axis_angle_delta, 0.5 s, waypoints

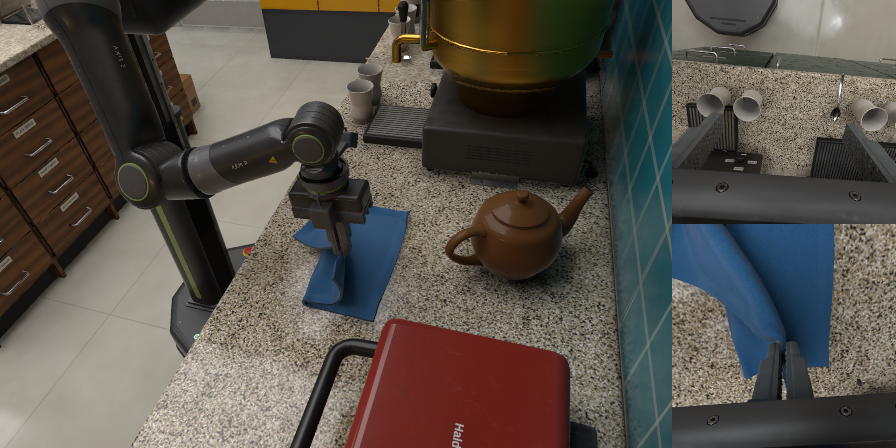R 519 -343 89, 9 0 -100, 100 0 9, 4. L 310 322 344, 0 0 -100, 0 100 0, 110. Camera 739 -852 654, -30 67 -68, 94 32 -10

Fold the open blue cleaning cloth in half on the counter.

right position: 1.6 0.0 -0.7; rotation: -0.27 -0.89 -0.37 0.1; gripper: 0.0
left position: 0.0 0.0 0.0; rotation: 0.04 -0.99 -0.10 0.1
